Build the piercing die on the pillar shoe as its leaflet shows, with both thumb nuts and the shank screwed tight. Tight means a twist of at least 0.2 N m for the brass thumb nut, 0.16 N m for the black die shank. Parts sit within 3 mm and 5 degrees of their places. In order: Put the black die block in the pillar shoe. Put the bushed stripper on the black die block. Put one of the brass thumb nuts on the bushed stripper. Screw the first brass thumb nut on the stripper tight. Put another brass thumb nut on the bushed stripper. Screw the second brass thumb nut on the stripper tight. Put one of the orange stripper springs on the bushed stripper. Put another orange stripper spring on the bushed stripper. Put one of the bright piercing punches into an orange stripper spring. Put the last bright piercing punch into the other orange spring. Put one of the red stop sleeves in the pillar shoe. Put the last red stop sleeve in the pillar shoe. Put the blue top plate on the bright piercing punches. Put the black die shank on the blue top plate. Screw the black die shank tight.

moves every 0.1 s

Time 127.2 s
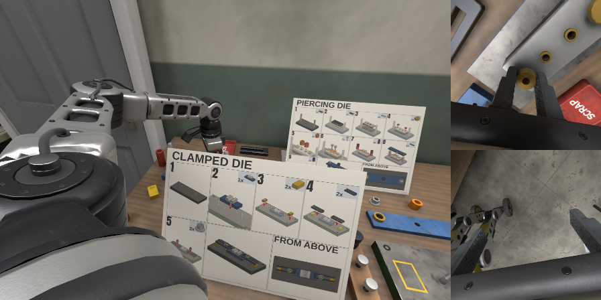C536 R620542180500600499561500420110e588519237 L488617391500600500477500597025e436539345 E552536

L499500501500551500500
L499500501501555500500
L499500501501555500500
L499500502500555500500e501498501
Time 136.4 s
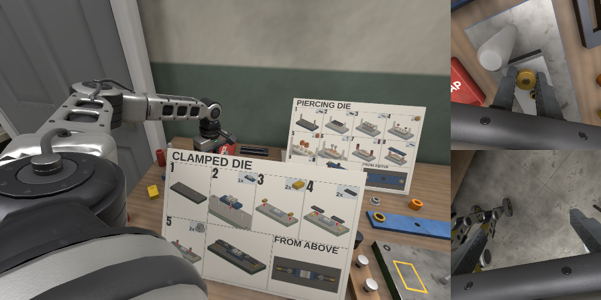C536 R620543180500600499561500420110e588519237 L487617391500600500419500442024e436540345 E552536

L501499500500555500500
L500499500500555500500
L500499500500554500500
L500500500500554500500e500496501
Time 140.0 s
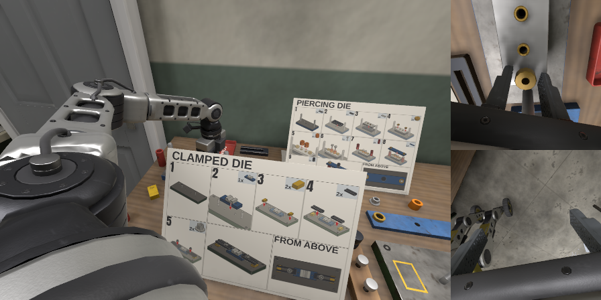C536 R620542180500600499561500420110e588519237 L488617391500600500542500591034e436540345 E552536

L500499500500446500500
L500500500500446500500
L500500500500449500500
L500500500500468500500
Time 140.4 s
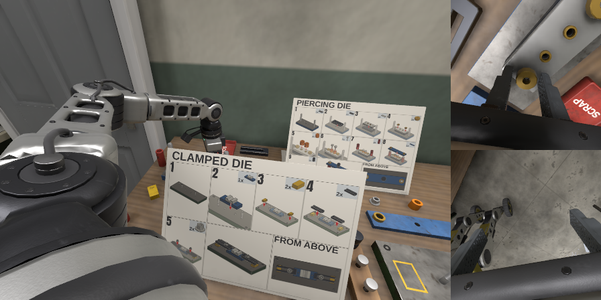C536 R620542180500600499561500420110e588519237 L488617391500600500470500595034e436540345 E552536

hold
L500500500500498500500
L500500500
L500500500500500500466
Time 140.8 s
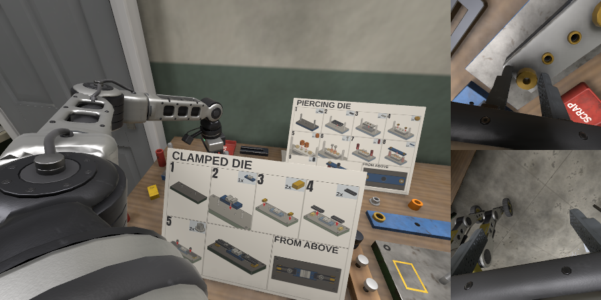C536 R620542180500600499561500420110e588519237 L488617391500600500465500594033e436540345 E552536

hold
hold
hold
L500500499500513500500e500495501
L500500500500534500500
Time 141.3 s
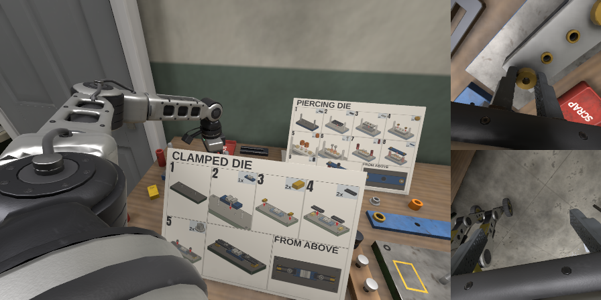C536 R620542180500600499561500420110e588519237 L488617391500600500472500596025e436539345 E552536

L500500500500549500500
L499500500500554500500
L499500501500554500500
L500500501500554500500
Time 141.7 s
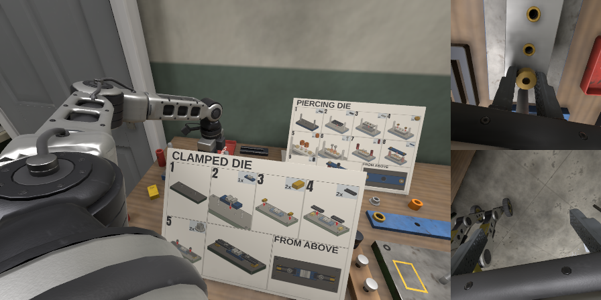C536 R620542180500600499561500420110e588519237 L488617391500600500546500589025e436539345 E552536

L500500501500554500500
L500500501500554500500
L500500502500555500500
L500500502500555500500
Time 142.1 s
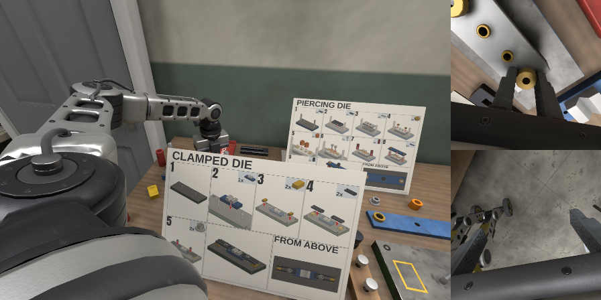C536 R620542180500600499561500420110e588519237 L488617390500600500596500529025e436540345 E552536

L500500502500554500500
L501501502501554500500e502498502
L501500502501554500500
L502500502501555500500
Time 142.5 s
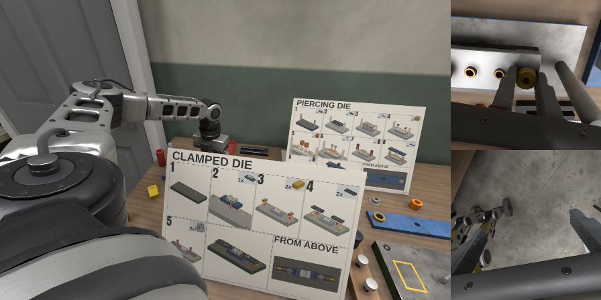C536 R620542180500600499561500420110e588519237 L487617390500600500587500451025e436539345 E552536

L502500502500555500500
L502500502500554500500
L502500502501554500500
L503500502500555499500
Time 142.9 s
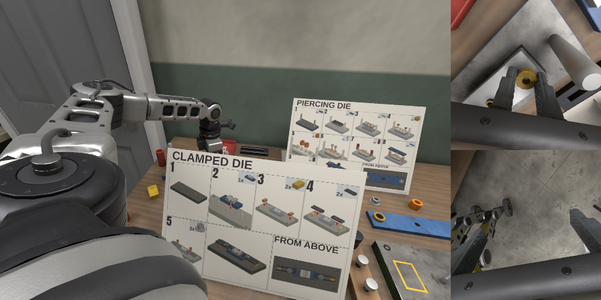C536 R620542180500600499561500420110e588519237 L487617391499600500525500403025e436540345 E552536

L503500501500555499500
L503499501500554499500e501497501
L503499500500554499500
L502499500500555499500
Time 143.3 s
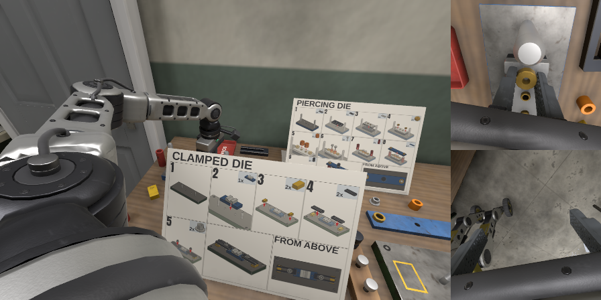C536 R620543180500600499560500420110e588519237 L487618391499600500448500415025e436539345 E552536

L502498500500555500500
L502499500500555500500
L502499500500554500500
L502499500500554500500
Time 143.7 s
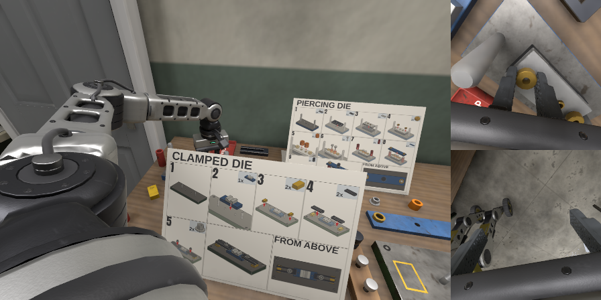C536 R620543180500600499561500420110e588519237 L487618391500600501402500479025e436540345 E552536

L502499500500555500500
L501499500500555500500
L501499500500542500500
L501499500500521500500
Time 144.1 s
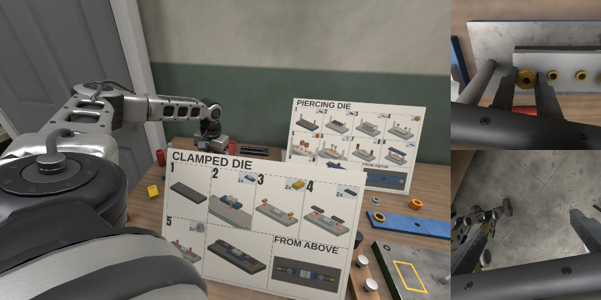C536 R620543180500600499561500420110e588519237 L488618391500600501414500551025e436540345 E552536

hold
hold
L500499500500500500515
L500500499500496500509e500495501
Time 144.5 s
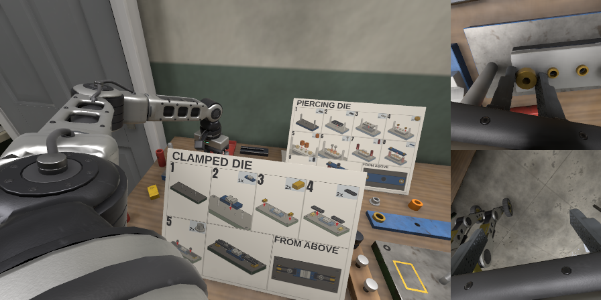C536 R620543180500600499561500420110e588519237 L488617391501600500417500555039e436540345 E552536

L498500500500477501500
L498500500500457500500
L499501500500448500500
L499501500500446500500
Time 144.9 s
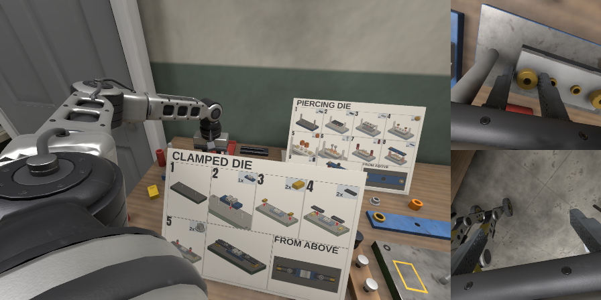C536 R620543180500600499561500420110e588519237 L488617391500600501400500506034e436539345 E552536

L500500500499445500500
L499500499499445500500
L500500500500446500500
L499500500500446500500
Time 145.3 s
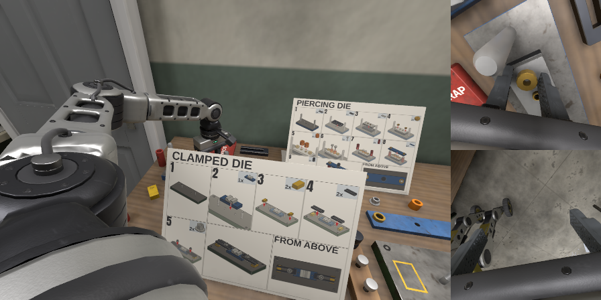C536 R620543180500600499561500420110e588519237 L487617391500600500426500432034e436540345 E552536

L500500501500446500500
L500500501500446500500
L501500500500446500500e502497502
L500500500500445500500
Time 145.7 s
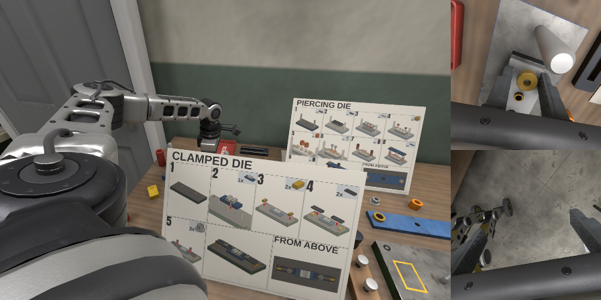C536 R620543180500600499561500420110e588519237 L487618391500600500497500400034e436540345 E552536

L501499500500445500500
L499500499500446500500
L500500499500446500500
L499501500500446500500
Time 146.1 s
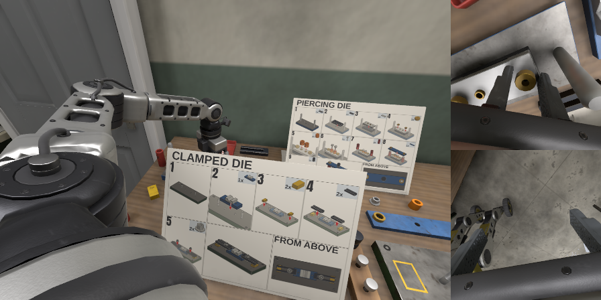C536 R620542180500600499561500420110e588519237 L487617391499600500570501429034e436540345 E552536

L500501500500446499500
L499501499500445499500
L499500500500445500500
L500500500499446500500e501496501
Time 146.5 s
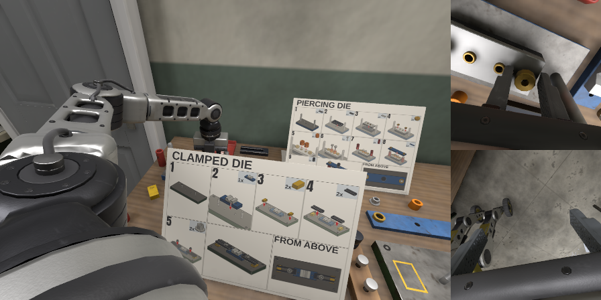C536 R620542180500600499561500420110e588519237 L488617391500600500600500502033e436540345 E552536

L499500499499446500500
L499500500500445500500
L500501500500445500500
L501500500500446500500
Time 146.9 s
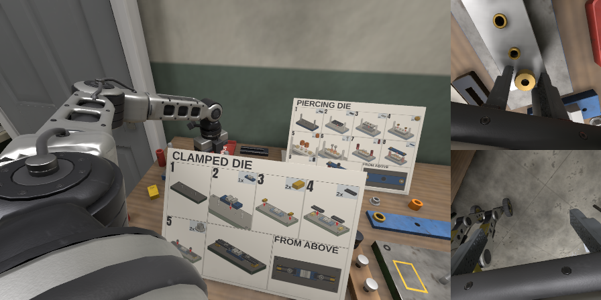C536 R620542180500600499560500420110e588519237 L488618391500600500568500573034e437539346 E552536

L500500500500446500500
L500500500501446500500
L500500500501446500500
L500500500500449500500
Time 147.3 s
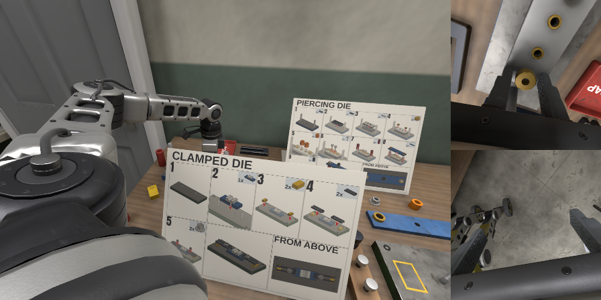C536 R620542180500600499561500420110e588519237 L488618391500600501495499600034e436540345 E552536

L500500500500468500500
L501500500500488500500
hold
hold
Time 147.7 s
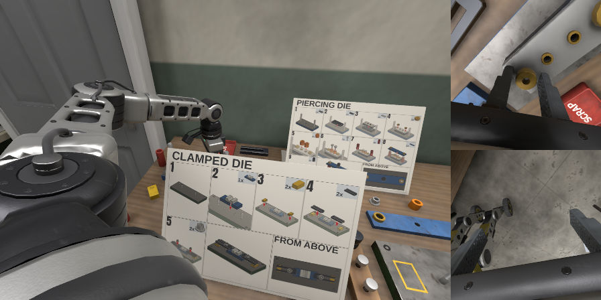C536 R620542180500600499561500420110e588519237 L488618391500600500466500594034e436540345 E552536

L500500500500501500466
hold
hold
hold
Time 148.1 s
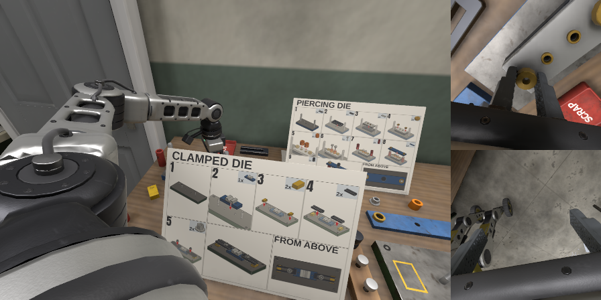C536 R620542180500600499561500420110e588519237 L488618391500600500467500594025e436540345 E552536

L500500500500503500500
L499500500500522500500
L499500500500543500500
L499500500500552500500e500497501
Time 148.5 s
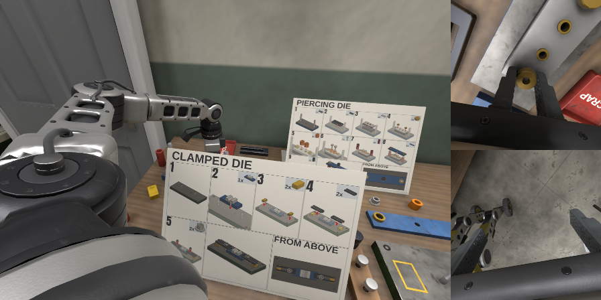C536 R620543180500600499561500420110e588519237 L488618391500600500498500600025e436540345 E552536

L499500500500554500500
L499500501500554500500
L499499501500554500500
L499499502500555500500
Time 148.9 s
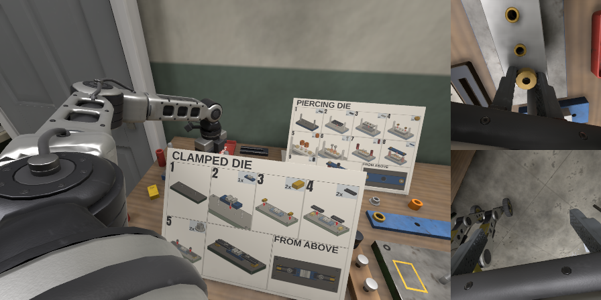C536 R620542180500600499561500420110e588519237 L488618390501600500570500571025e436540345 E552536

L499499502500555501500
L500500503501554501500
L500500503501554500500
L500499503501555500500
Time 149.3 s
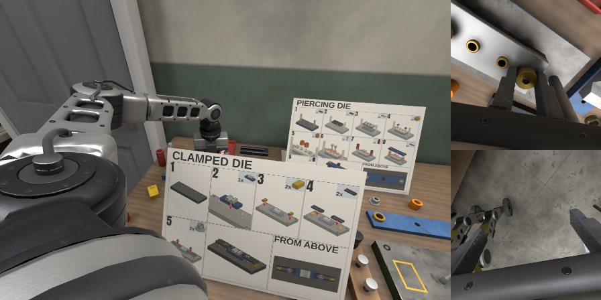C536 R620542180500600499561500420110e588519237 L488618390500600499600500499025e436540345 E552536

L501499503501555500500e502498502
L501499503501554500500
L501500503501554500500
L502500503501555500500
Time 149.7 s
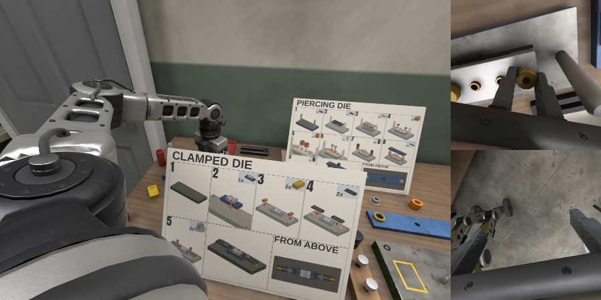C536 R620542180500600499561500420110e588519237 L487618390500600499568500427025e436540345 E552536

L502500503501555500500
L502500502500555500500
L502499502500554500500
L502499501500554499500
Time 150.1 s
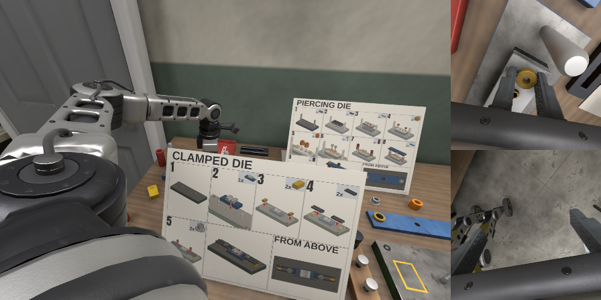C536 R620542180500600499561500420110e588519237 L486618391499600500495500400025e436540345 E552536

L503499501500555499500e501497501
L503499500500555499500
L503499500500555500500
L503499500500555500500
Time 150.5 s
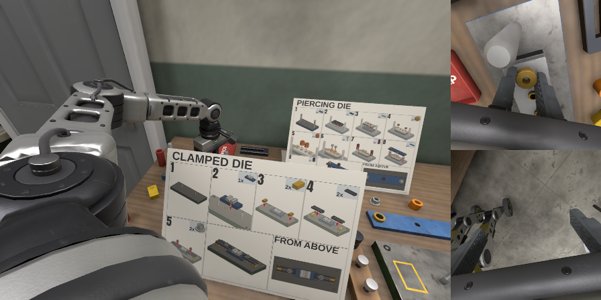C536 R620542180500600499561500420110e588519237 L487618391499600500424500435025e436540345 E552536

L502500499500555500500
L502500499500554500500
L501500499500554500500
L501500499500555500500
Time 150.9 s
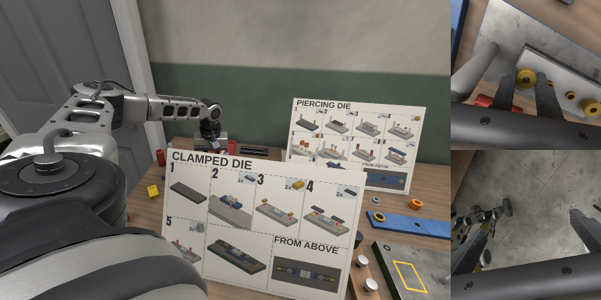C536 R620543180500600499561500420110e588519237 L487618392500600501400500509025e436540345 E552536

L500500499500551500500
L500500499500532500500
L500500499500512500500
hold
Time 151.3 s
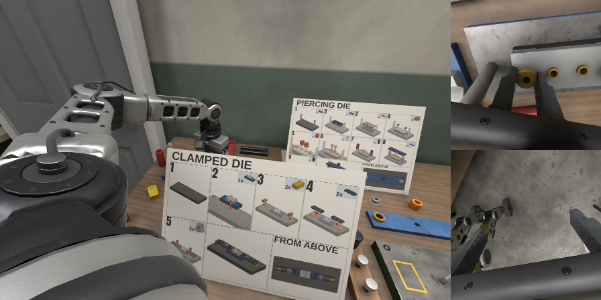C536 R620543180500600499561500420110e588519237 L488618392500600501417500555025e436540345 E552536

hold
L499500499500500500515
L499501499500496500509e500496501
L499501499500478500500
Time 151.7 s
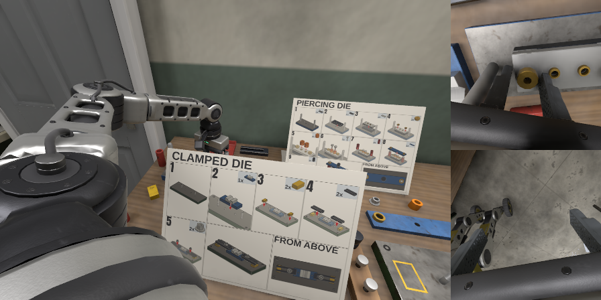C536 R620543180500600499561500420110e588519237 L488618392501600501416500554034e436540345 E552536

L499501500499458500500
L498501499499448501500
L499501499500445500500
L499501499500445500500
